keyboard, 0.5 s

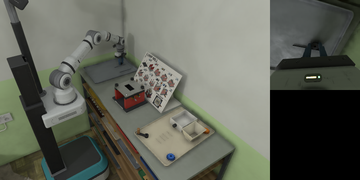R -136 996 1773, 0 100 0, 66 0 75, 25. Base. Camera 1018, 0 60 80, 100 0 0

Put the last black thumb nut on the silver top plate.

> r37 x25
